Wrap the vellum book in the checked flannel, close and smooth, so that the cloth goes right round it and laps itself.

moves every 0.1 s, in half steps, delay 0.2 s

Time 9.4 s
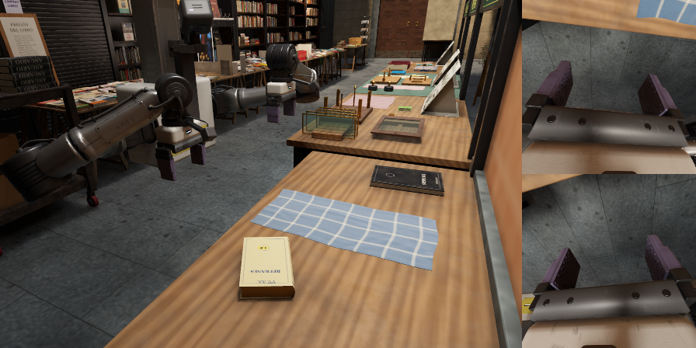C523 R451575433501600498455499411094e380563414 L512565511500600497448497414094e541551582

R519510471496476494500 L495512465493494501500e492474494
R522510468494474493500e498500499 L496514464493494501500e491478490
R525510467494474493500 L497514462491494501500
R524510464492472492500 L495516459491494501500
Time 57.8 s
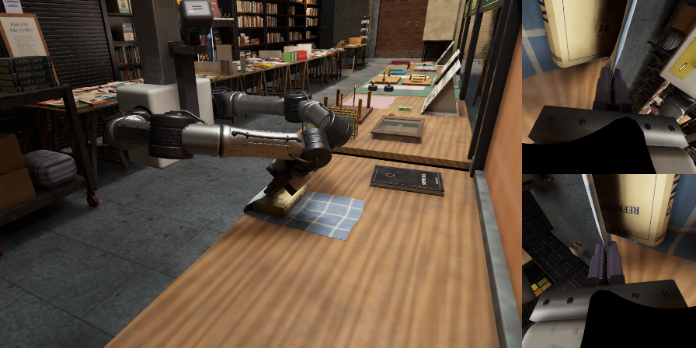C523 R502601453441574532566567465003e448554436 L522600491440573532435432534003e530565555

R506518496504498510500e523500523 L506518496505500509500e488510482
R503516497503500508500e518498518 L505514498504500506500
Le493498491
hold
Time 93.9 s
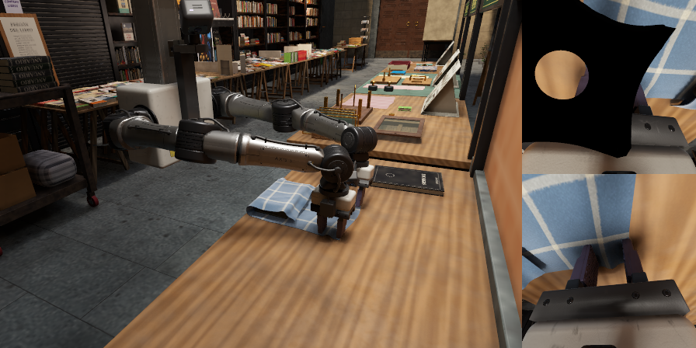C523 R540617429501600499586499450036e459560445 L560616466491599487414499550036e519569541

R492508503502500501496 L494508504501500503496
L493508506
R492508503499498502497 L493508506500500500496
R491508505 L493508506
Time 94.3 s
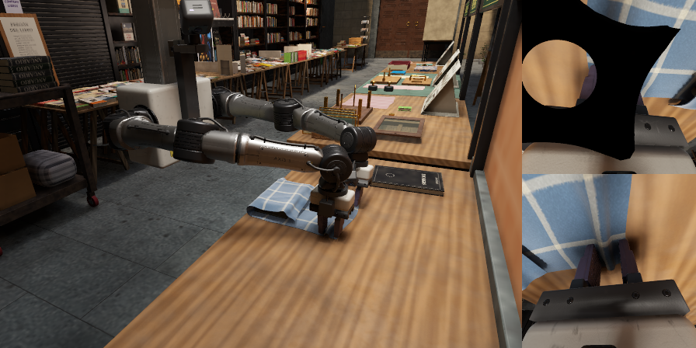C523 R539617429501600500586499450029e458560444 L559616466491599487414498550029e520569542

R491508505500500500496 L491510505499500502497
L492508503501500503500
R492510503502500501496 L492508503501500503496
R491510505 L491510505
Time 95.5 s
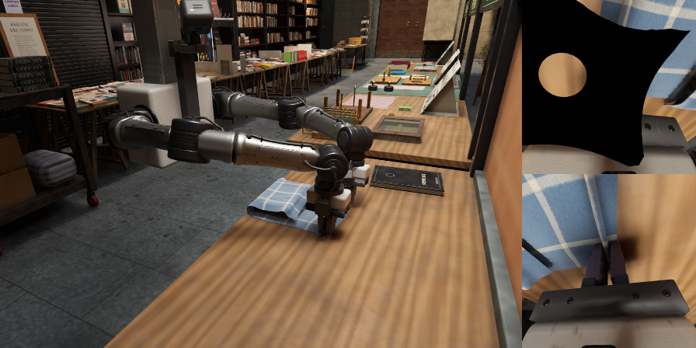C523 R537617431501600499587499450009e455558441 L557616467492599487414499550008e525568547

R490508504 L491510505
R490510504 L491510507500500500500
R490510504 L491510507
R490508504 L492510508
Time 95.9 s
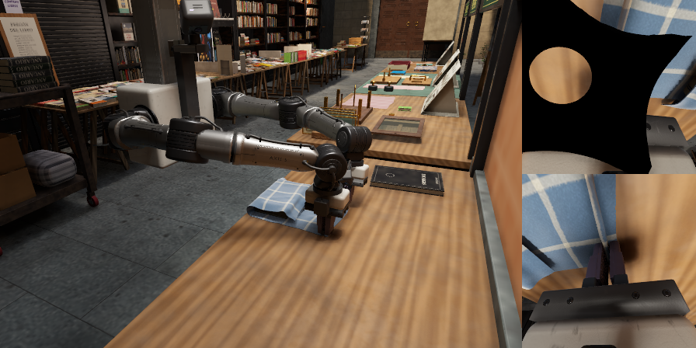C523 R536617431501600500587499450007e454558441 L556616468491599487414499550003e525568548

R490510504 L492508508
L492510508
hold
hold
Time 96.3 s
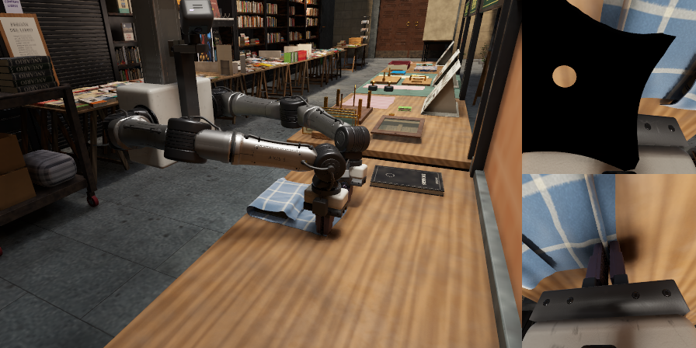C523 R536617431501600500587499450007e454558440 L556616468491599486414499550003e526568549

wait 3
R493508501 L496508505
R492506503499500502500 L493506506
R492502503 L493502506500500500500
R492498503498500499500 L495498507501500498500
R493492501 L496494505501500498500
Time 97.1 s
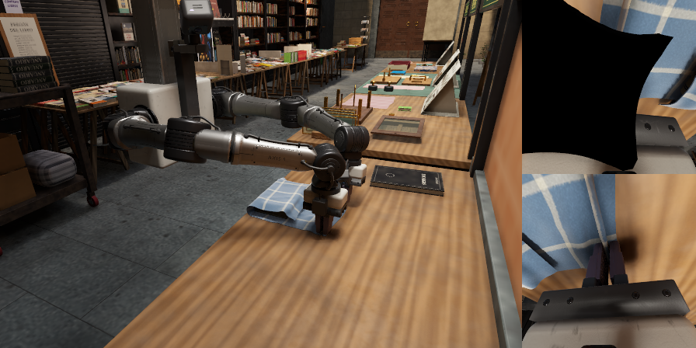C523 R535617432501600499587499450007e454557440 L555616468491599486414499550003e527568550

R494488500499500497500 L497490503499500497500
R496486500497500497500 L497486503498500495500
R495484502496500494500 L496484505497500492500
R493484506495500491500 L493484506495500491500
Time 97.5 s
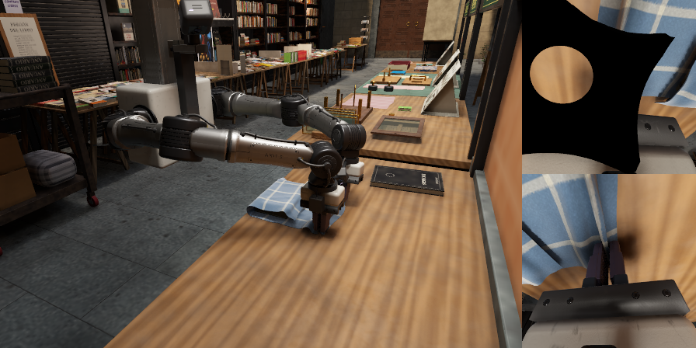C523 R534615432503600498587497450007e451555438 L554614469494599486414502551003e529566552

R490484504493500491500 L491484505494500489500
R488482504494500489500 L489482506494500489500
R487482505494500489500 L488482508494500489500
R486486507494500489500 L488484508494500489500
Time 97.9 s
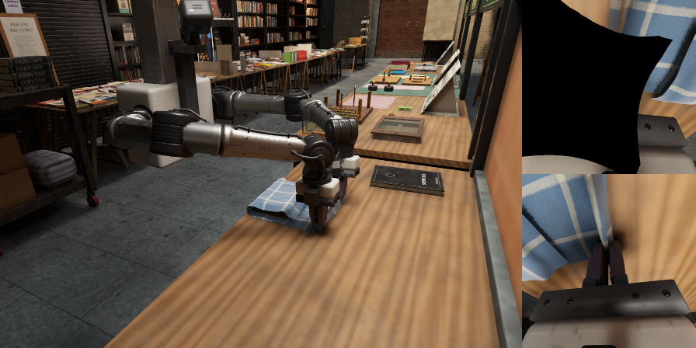C523 R532611433510599493586488451007e446551435 L552610470501598481414511550003e532563558

R486486507493500486500 L485486509493500486500
R484486508493500486500e469474485 L483486510493500486500
R484486508491500485500 L483488510493498486500
R483488510491498485500 L483488510493498486500e508476527
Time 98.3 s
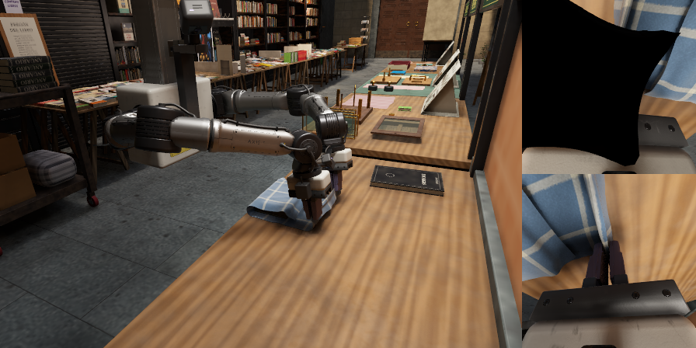C523 R529607435520597488584477452007e440547431 L549607472511596476416522549003e535559564

R483490510493498486500 L482490512493500486500
R482490512493500486500 L481492514493500486500
R480494511493500486500 L479494513493500486500
R479496513493498486500 L477494514493500486500
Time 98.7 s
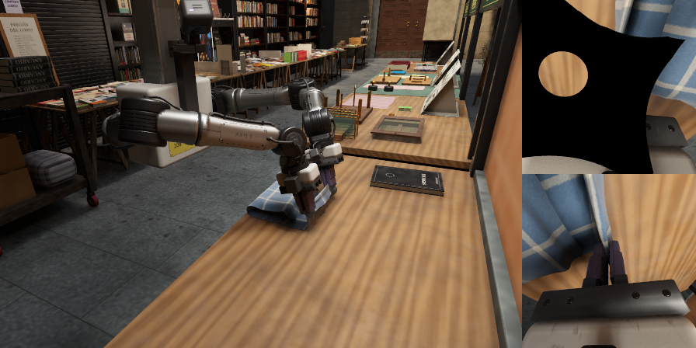C523 R525605438530594481582465454007e433543428 L545605475521593470418534547003e537555569

R480496511493500486500 L478496512493498486500
R478496510493500486500 L478498512493498486500
R478498510493500486500e477488493 L479500513493500486500
R480502511494498489500 L478500512494500489500
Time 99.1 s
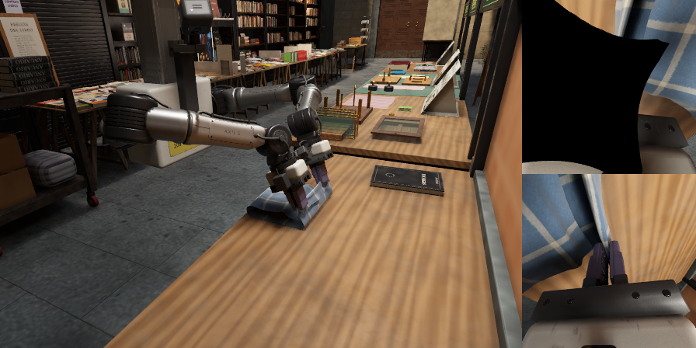C523 R521604440540589476577454457007e427541426 L540604477531588465422545544003e538553573

R480504511495498491500 L480502511494498489500e500486506
R480504511495500491500 L480504511494498489500
R481504509494500489500 L480504511496500490500
R481506509496500490500 L482504512495500491500
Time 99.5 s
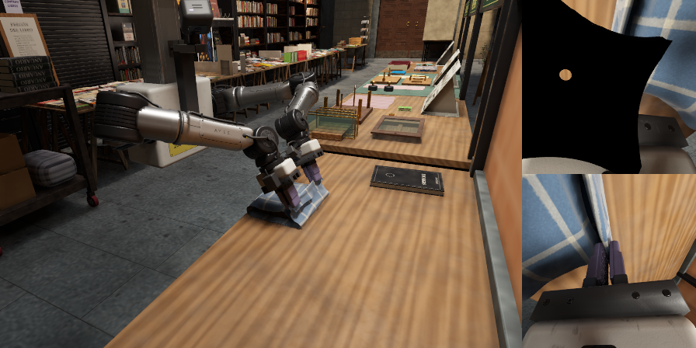C523 R517604443547584473574446460007e423540425 L536604480539583461426554541003e538550575

R483504510497500492500 L483504510497500492500
R485502509496498494500 L485504511498500495500
R486502507 L485502509498500495500
R486504507499500497500 L485502509498498495500
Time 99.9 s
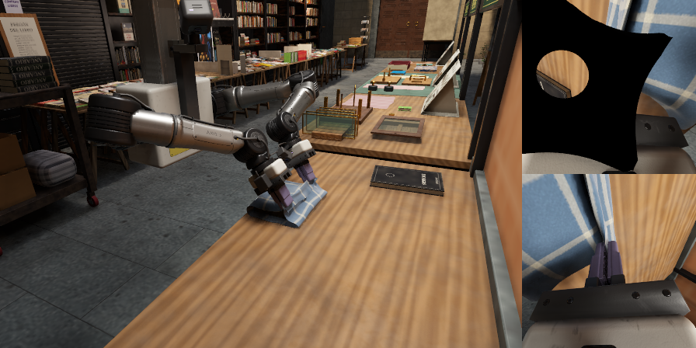C523 R513605445553580470570439462003e420541423 L532605483543580458429559539003e539550576

R488504508499500497500 L486504507
R488504508497500497500 L486504507499500497500
R489502506 L486502507499500497500
R490502504499500497500 L489502506499500497500
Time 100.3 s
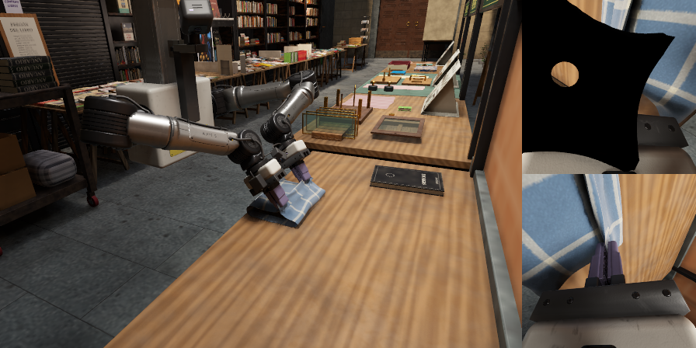C523 R510606447554578469569437463003e419541422 L529606484546578458431561538003e539550576

hold
R497500501
hold
hold
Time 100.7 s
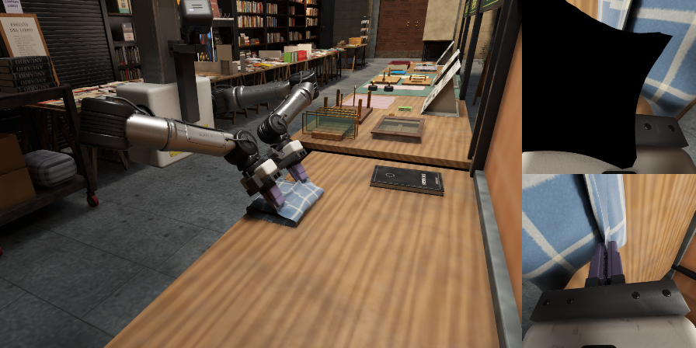C523 R509606447555577469568436464003e418542422 L527606485547577457431562537003e539550576

R497498501 L497496501
R495496502 L497494503
R495496502 L495496502
R495498502 L494500504
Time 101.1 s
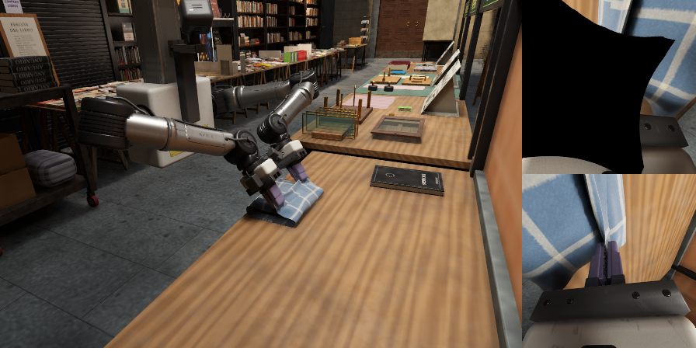C523 R508605448555577469568436464003e417542422 L527605485547577457431562538003e539550576

R495500502e496494500 L494500504
R493500501 L494498504
R492500503 L492498503
R492500503 L492500503
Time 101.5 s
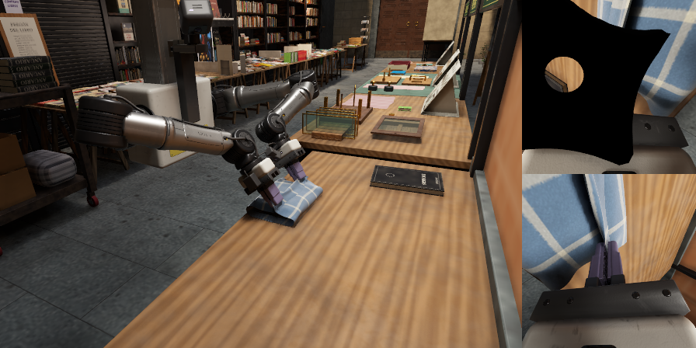C523 R507605448555577469568436464003e417541422 L526605486547577457431562538003e539550576

R494500504 L492500503
R492500503 L491500505
R491500505 L491500505e498492499
R491500505 L491500505
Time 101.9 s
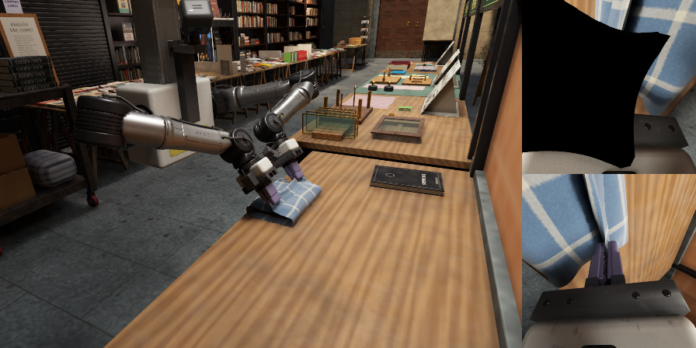C523 R505605449555577469568436464003e416541421 L524605487547577457431562538003e539550576

R492500503 L491500505
R492500503 L491500505
R492500503 L492500503
R492500503 L492500503
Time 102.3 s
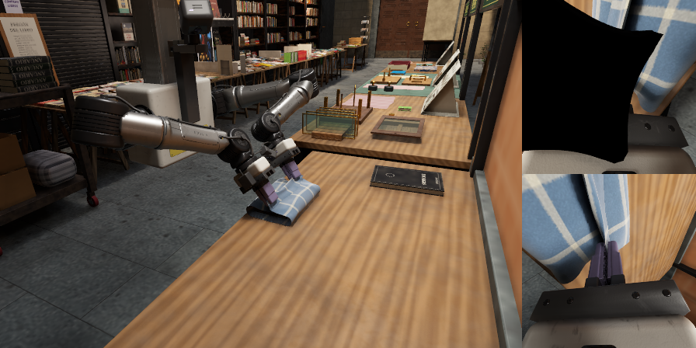C523 R504605450555577469568436464003e415541421 L522605488547577457431562537003e538549576

R493500501 L492500503
R495500502 L494498504
hold
L499500502
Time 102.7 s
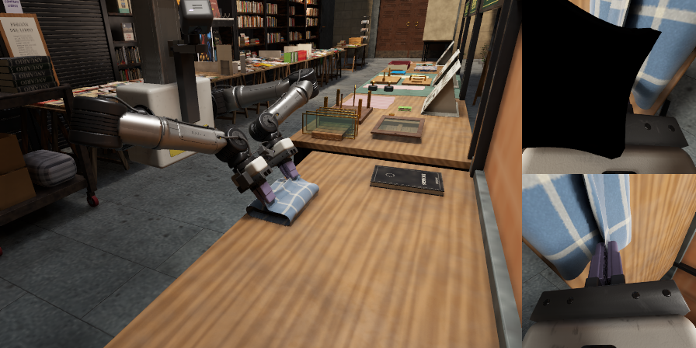C523 R502605451555577469568436464003e414541421 L520605489547577457431562538003e538548576

hold
hold
R497500501
R497500503 L497500501
R495500502 L495500502
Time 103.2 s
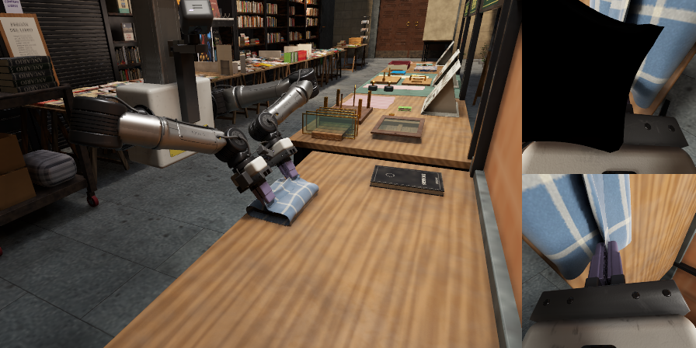C523 R502605451555577469568436464003e414541421 L520605489547577457431562537003e538548576

R495500502 L494500504
R493500501 L494500504
R493500501 L494500504
R495502502 L492500503
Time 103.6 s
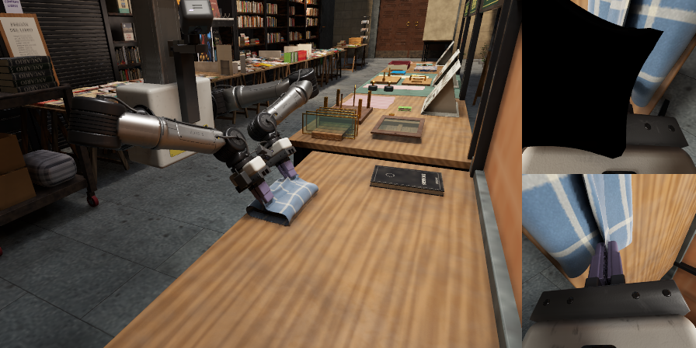C523 R501605452555577469568436464003e413541421 L519605489547577457431562537003e538548576

R495502502 L492500503
R494502504 L494500504
R492500503 L495500502
L495500502
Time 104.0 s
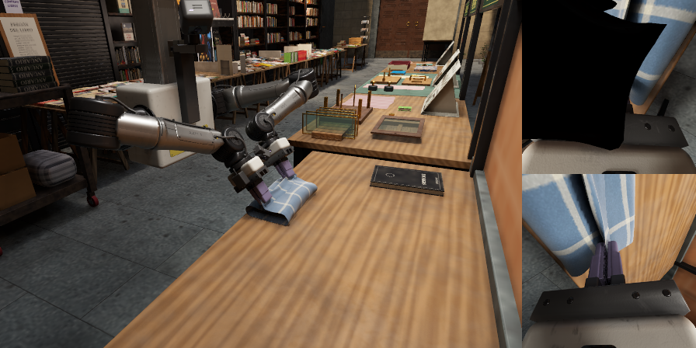C523 R500605452555577469568436464003e413541420 L518605490547577457431562538003e538548576

R496498500 L495500502
hold
hold
hold
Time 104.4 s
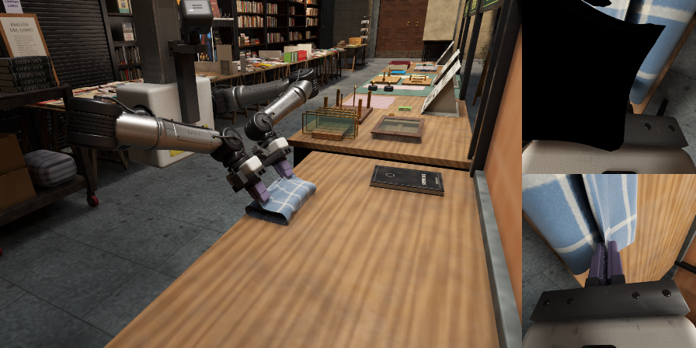C523 R499605453555577469568436464003e412541420 L517605491547577457431562537003e538548576

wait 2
R500498500500500500508 L503496499500500500508
R503494499500500500516 L503494499500500500515
R505492498 L505492498
R505492498500500500523 L505494498500500500523
R503494497 L503494497
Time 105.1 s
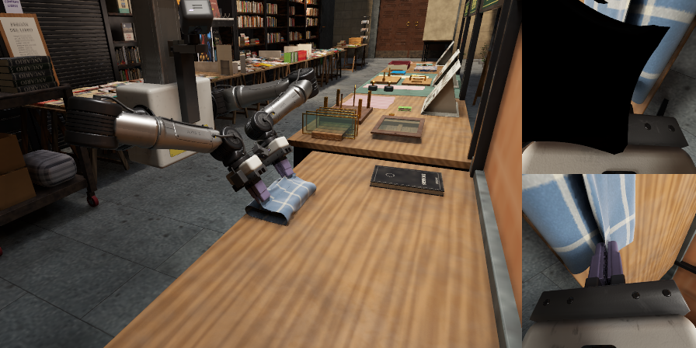C523 R499604452555577469568436464012e412541420 L517604490547577457431562538011e538548576

R503494499500500500513 L503494499500500500514
R503494499 L503492499
R504492500 L503492497
R503492499503500503500e500486504 L501492498503498503500
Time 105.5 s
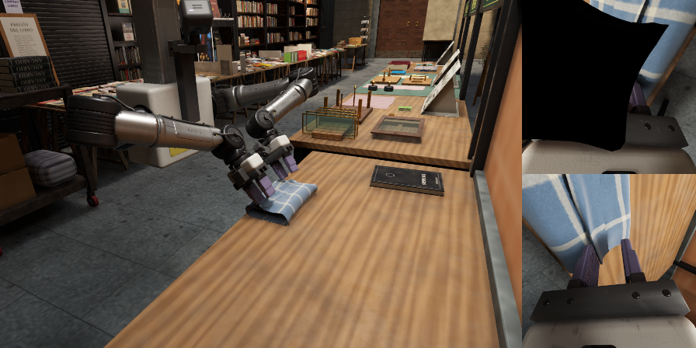C523 R500603452555577469568436464034e412540421 L518602490547577457431562537034e538547576

R497492501505498509500 L497492501506498507500
R497492501505500513500 L498492499509500510500
R499492502507500514500 L499494497510500513500
R501494503509500515500 L501494498512498514500
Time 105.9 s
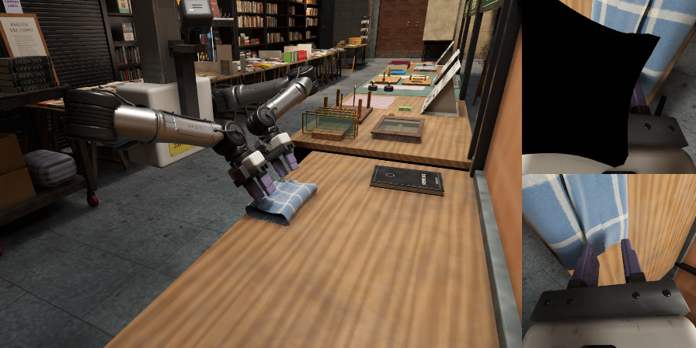C523 R500601452551581471572441462034e412537422 L518601490543581461428558539034e538546576

R502494501508500516500 L501496498513498516500
R502496501509500519500 L499498497513498516500
R504500502509500519503 L502502496513498516497e497498492
R506504502509500519500 L502504494515500517500
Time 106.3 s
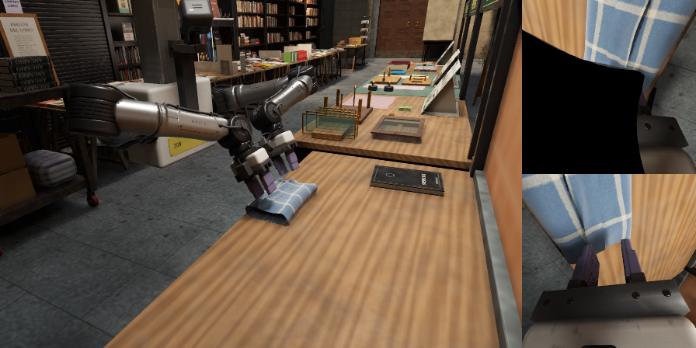C523 R500600452541588477578453458034e414535423 L518600489534589469422545543034e537546575

R509506504511500520495 L505504493514500519494
R514504502511500520500 L508504490514498519500
R519504501511500520492 L510504487515498517500
R522504500511500520500 L511504483515498517500
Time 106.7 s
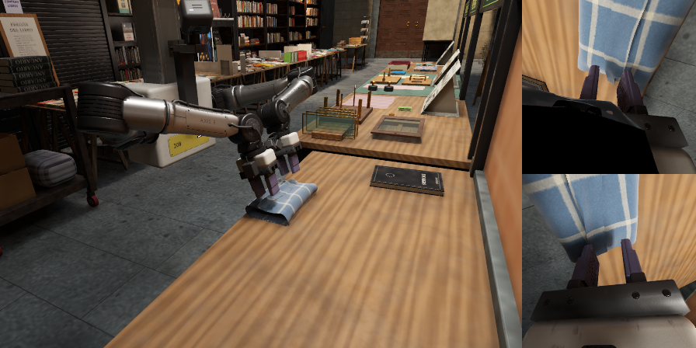C523 R502601453527595485584469455037e419535424 L519601488522595479417530547028e537547573

R522504498509500519491 L513504484515498517495
R522502498509500519500e536502517 L515504485513498516500
R522502500508500516500 L514504486513500516500
R515502500506500516500 L510504491512500514500
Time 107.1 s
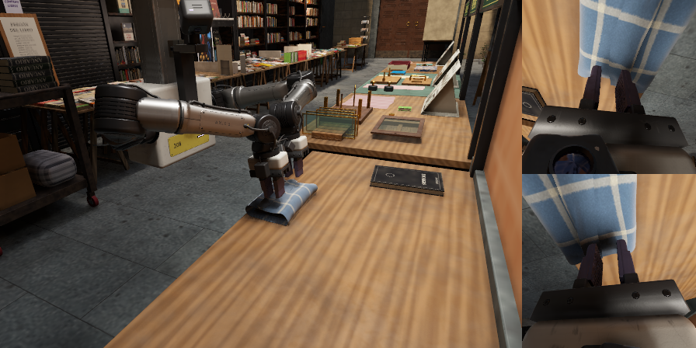C523 R507602452513599493587485453023e427536427 L522601484510599490413514548023e535550567

R510504498507500514497 L507502494510498513497
R505506498506500511507 L504506495509498510500
R503506497505500509500 L505508498508500508500
R505506498502500505500 L506508500
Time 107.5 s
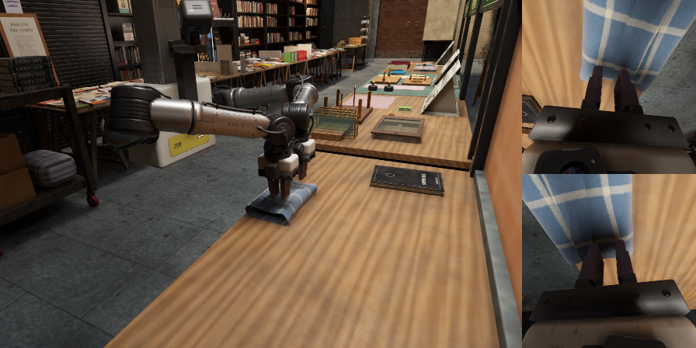C523 R509603452503600498588497453020e432538429 L523602482501600498412501548020e534553563

R505508498 L504506500
L503504499
R500502500
hold
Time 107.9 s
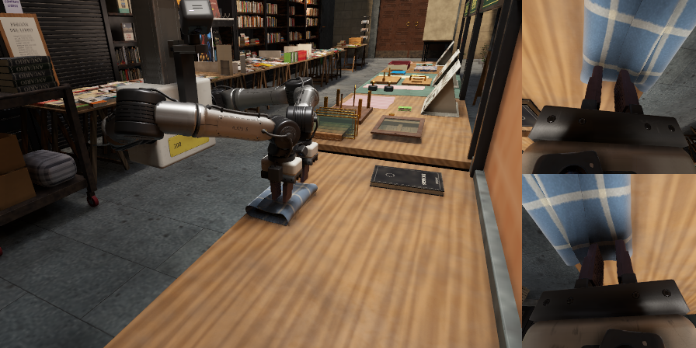C523 R510604452500600499588499453020e433539430 L524603482499600500412499548020e534554563

hold
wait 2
R499500502500500500503 L503500499500500500496
R499502502502500501497 L503502497499500502492
R497504501 L506504496
